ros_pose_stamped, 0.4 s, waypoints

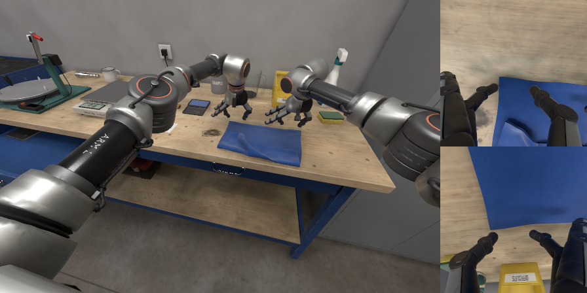R 812 -114 202, 28 0 -96, 0 100 0, 55, tips 0 -37 145, 23 99 132, 0 35 147, -23 103 129. L 812 122 201, 28 1 -96, 0 -100 -1, 54, tips 0 37 145, 23 -99 132, 0 -35 147, -23 -101 131. Base. Camera 132 22 601, 74 19 -65, 25 -97 0
right_pose: {position: {x: 0.8118, y: -0.1136, z: 0.2018}, orientation: {x: 0.001, y: 0.990, z: -0.001, w: 0.144}}
right_gripper: {position: 0.0545}
right_thumb: {thumb_x: 0.0000, thumb_y: -0.0369, thumb_z: 0.1450}
right_index: {index_x: 0.0230, index_y: 0.0993, index_z: 0.1321}
right_middle: {middle_x: 0.0000, middle_y: 0.0353, middle_z: 0.1465}
right_ring: {ring_x: -0.0230, ring_y: 0.1027, ring_z: 0.1292}
left_pose: {position: {x: 0.8118, y: 0.1221, z: 0.2014}, orientation: {x: -0.990, y: 0.001, z: -0.143, w: 0.003}}
left_gripper: {position: 0.0543}
left_thumb: {thumb_x: 0.0000, thumb_y: 0.0371, thumb_z: 0.1452}
left_index: {index_x: 0.0230, index_y: -0.0989, index_z: 0.1325}
left_middle: {middle_x: 0.0000, middle_y: -0.0349, middle_z: 0.1468}
left_ring: {ring_x: -0.0230, ring_y: -0.1006, ring_z: 0.1310}
base: {forward: 0.0000, left: 0.0000, turn_left: 0.000}

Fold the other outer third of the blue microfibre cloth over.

right_pose: {position: {x: 0.8157, y: -0.1112, z: 0.2007}, orientation: {x: -0.002, y: 0.988, z: 0.000, w: 0.155}}
right_gripper: {position: 0.0544}
right_thumb: {thumb_x: 0.0000, thumb_y: -0.0368, thumb_z: 0.1449}
right_index: {index_x: 0.0230, index_y: 0.1023, index_z: 0.1293}
right_middle: {middle_x: 0.0000, middle_y: 0.0354, middle_z: 0.1465}
right_ring: {ring_x: -0.0230, ring_y: 0.1025, ring_z: 0.1294}
left_pose: {position: {x: 0.8151, y: 0.1202, z: 0.2006}, orientation: {x: -0.988, y: 0.001, z: -0.154, w: 0.003}}
left_gripper: {position: 0.0547}
left_thumb: {thumb_x: 0.0000, thumb_y: 0.0370, thumb_z: 0.1454}
left_index: {index_x: 0.0230, index_y: -0.1025, index_z: 0.1294}
left_middle: {middle_x: 0.0000, middle_y: -0.0353, middle_z: 0.1469}
left_ring: {ring_x: -0.0230, ring_y: -0.1036, ring_z: 0.1281}
base: {forward: 0.0000, left: 0.0002, turn_left: 0.000}
